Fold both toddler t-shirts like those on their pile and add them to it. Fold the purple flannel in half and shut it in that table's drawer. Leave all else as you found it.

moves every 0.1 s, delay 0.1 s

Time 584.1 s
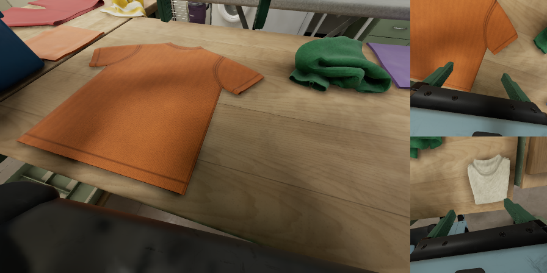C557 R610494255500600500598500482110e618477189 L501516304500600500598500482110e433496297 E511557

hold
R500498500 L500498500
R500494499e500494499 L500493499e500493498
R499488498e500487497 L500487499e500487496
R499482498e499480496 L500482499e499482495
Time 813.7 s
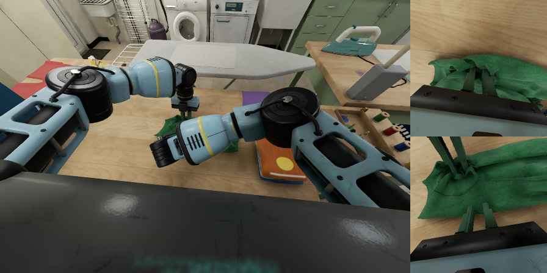C557 R478629324512579560598500481021e541553294 L477627351495597475598500481016e432550309 E506557

L501503506503500499500
L501502504503500499500
L500498502504500500500
L500492501504500500500
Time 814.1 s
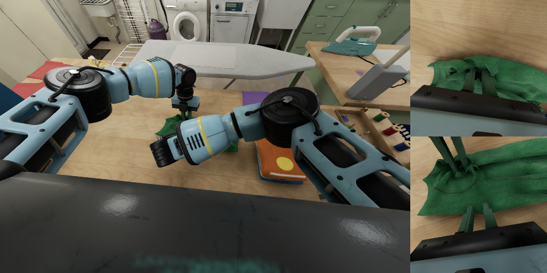C557 R478629324512579560598500481021e541553295 L477628353497598479598499481016e431550309 E506557

L500485502504500499500
L500481501503500499500
L499481500503500499500
L500485499
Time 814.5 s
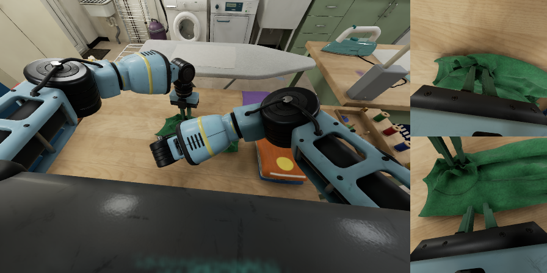C557 R478629324512579560598500481022e541553294 L477621353497599485598500481016e427546309 E506557

hold
L500499500
hold
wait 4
R501503497 L501500498 B502501500
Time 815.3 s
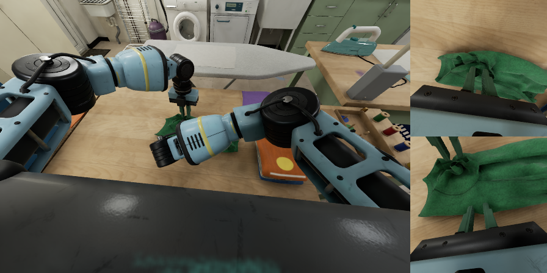C557 R478629324512579560598500481022e541553294 L477618353498599486598499481016e425544309 E506557

R501503494 L502500495 B505502500
R502503492 L502500493e497495500 B508503500
R503503490 L502501491 B510504500
R503503487 L503501489 B512504500
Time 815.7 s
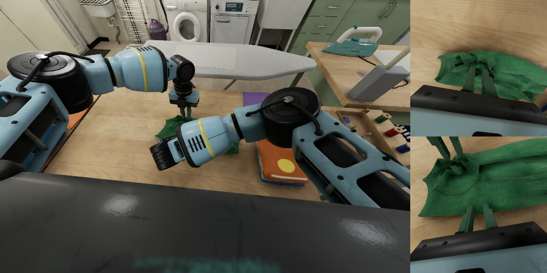C557 R479628322512579560598500481022e542553294 L478618350498599486598500481016e424543308 E506557

R503503487 L503501488 B512504500
R504503487 L503500488 B512505500
R503502488 L503500488 B511505500
R503503490 L502500490 B510504500
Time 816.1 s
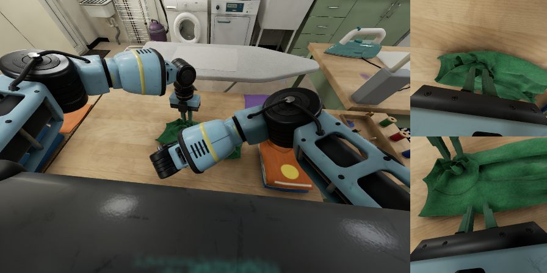C557 R480628316512579560598500481022e543553294 L479618345498599486598500481016e422542308 E506557

R502503492 L502500493 B508503500
R502502495500500500500
L500500499
hold
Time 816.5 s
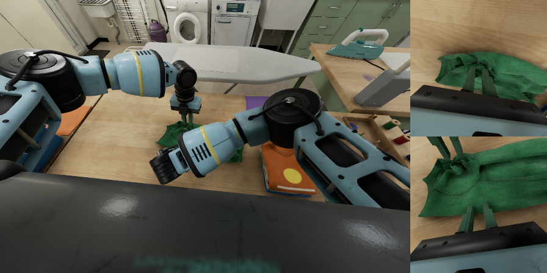C558 R481628313512579560598499481022e543553294 L480618342498599486598500481016e420542308 E506557

hold
hold
R500498500499500500523 L501499500501505500528
R501495499 L502498500501510499500
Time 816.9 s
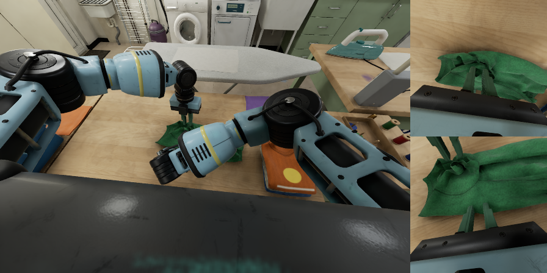C557 R481628313512579561598499481021e543553295 L480618342498599486598500480016e420542308 E506557

R501493499498500501500 L503496500501513499500
R500491499 L504496500502515499500
R500491498498500500500 L505496500503517499500
R501491497498500500500 L506497500502518499500
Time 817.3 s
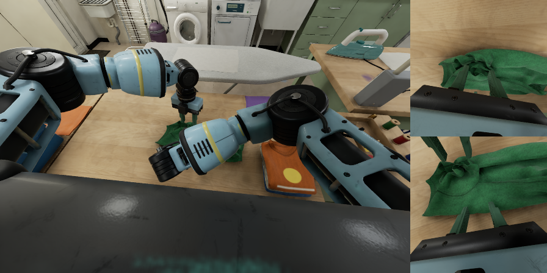C557 R481625313512580559598500481044e544552295 L482617342497599489592499460044e420541308 E506557

R502491498497500501500 L507497499502518499500
R502492499 L507497500503518499500e504495501
R502493498498500500500 L507497501503519499500
R502495496497500500500 L507499500502518499500
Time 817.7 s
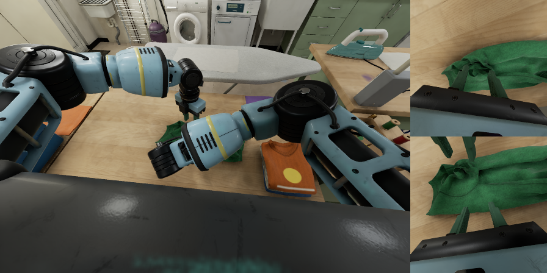C557 R482621312511582556598500481044e547550296 L484615342496600495577500436044e422540308 E506557

R503496496497500501500 L508500500501517498500
R505497497498500501500 L509501500500516499500
R509498496498500500500 L509501499500516499500
R511499495497500500500 L510500498500516499500
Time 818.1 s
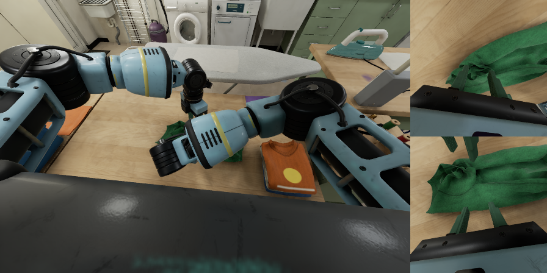C557 R484619310510584553598500481044e549549296 L488615342496600497558499419044e424540309 E506557

R513498496497500500500e513494502 L511500498500517499500
R515497496497500501500 L511500499501517499500
R517497495 L510500499501516499500e507498501
R517498494497500500500 L511500498500516499500e508498501
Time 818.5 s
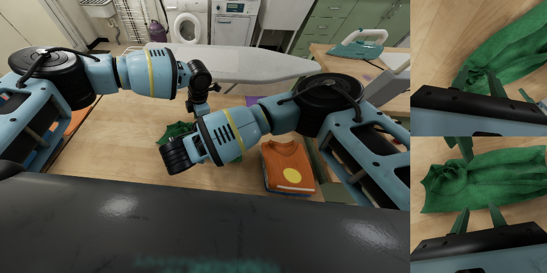C557 R490618309510586549598500481044e555547297 L493615341497600498536499407044e427541309 E506557

R517499494497500500500 L512500498500516499500e507500500
R517499495497500501500 L511500498500516499500e507501500
R517499495 L511501498500516499500
R517498496497500500500 L512500498501517499500
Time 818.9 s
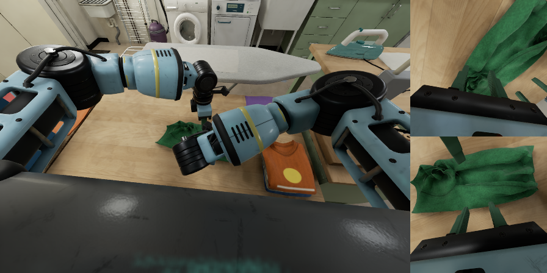C557 R497618306509588546598500481044e563546298 L497615340498600499512499401044e430541309 E506557

R515499497497500500500 L511500498501517499500
R513499498497500500500 L511500498500516499500
R512501498497500500500 L510500498500516499500
R512501498498500501500 L510500498500516500500
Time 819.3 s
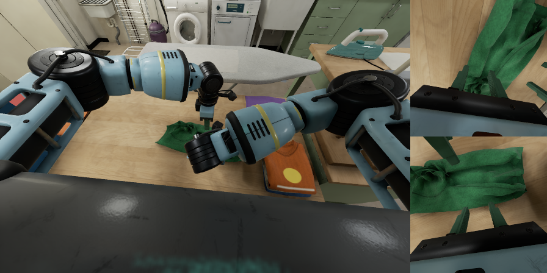C557 R504617305509590542598499482044e571545297 L502615339500600499487499401044e433542309 E506557

R513501497498500501500e513497498 L510500499500517500500
R513500498497500500500 L511500498500517500500
R512500498497500500500 L510501498500516500500e508498499
R511500498 L509501498500516500500
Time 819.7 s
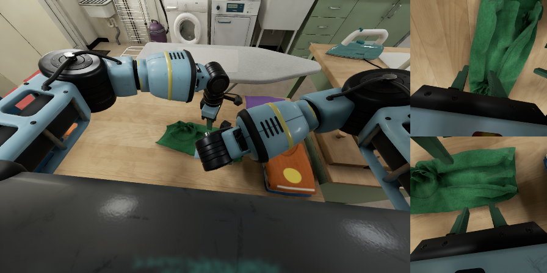C557 R509617304508592539598500482044e577544296 L507615339500600500462500408044e437543309 E506557

R511501498498500501500 L510501498500516500500
R511502499497500501500 L510502498500517500500
R511501499497501500500 L510501498500517500500
R510501498497500500500 L510501498500516500500
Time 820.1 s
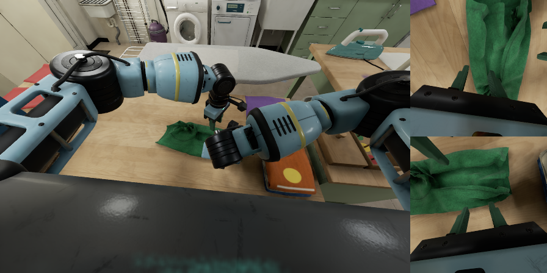C557 R514618303507593536598500481044e583544295 L511616338500600500440499420044e441543309 E506557

R510501499498500500500 L510501498500516500500
R509502499498500501500 L511502497500516500500
R509501499497500501500 L510502497500517500500
R509501500497500500500 L510502498500517500500e508499498
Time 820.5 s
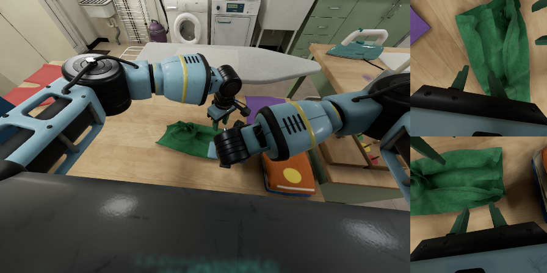C557 R518619303506594532598500481044e588544294 L515617337499600500422499437044e446544309 E506557

R508501501498500500500 L510501498500516499500e510498499
R508502500498500500500 L511501497500516500500
R507502500497500501500 L512501497500517500500
R507502500497500501500 L512502497499517500500
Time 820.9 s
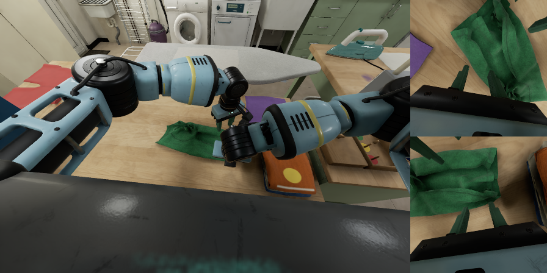C557 R522619303506596529598500481044e592544292 L520617336499600500409499459044e450544308 E506557

R507502501497500501500 L512503497498518499500
R507502502496500501500 L513504496498519499500
R507502503496500500500e508498497 L514504496498518500500
R507503503496500500500e505497498 L514505497498518500500
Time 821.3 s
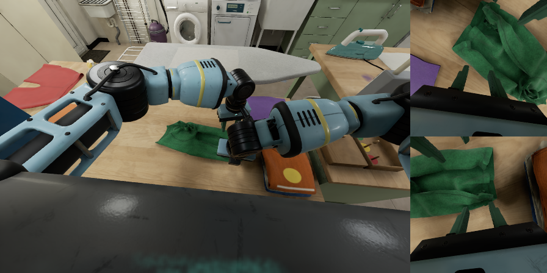C557 R525620304504597523598500481044e596544290 L526618334500600497401499486044e456547307 E506557

R506503502497500501500 L512505496498517500500
R505502502497500501500 L511505496498516500500
R503502502497500500500 L510504497499514499500
R503502502497500500500 L508504497499511499500
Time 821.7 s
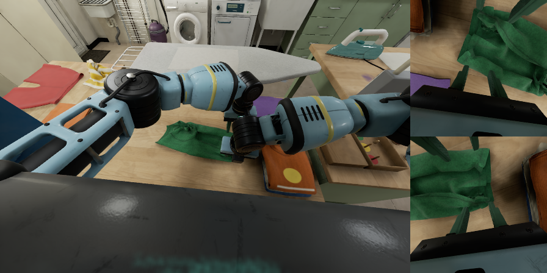C557 R527621305504598519598500482044e598543289 L531620333499600494401499511044e463549305 E506557

L505502499499506500500
hold
L500500500
hold
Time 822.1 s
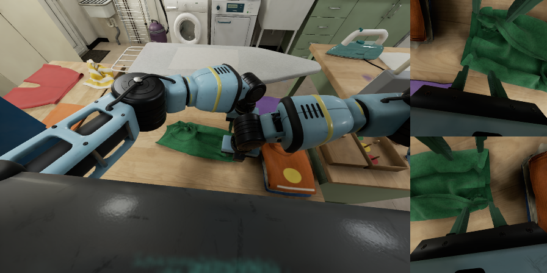C557 R528621305504599517598499482044e599544289 L533621333498600493402500519044e466551303 E506557

hold
R500502500 L500502500
R500504500 L501504500
R500506500 L501506499
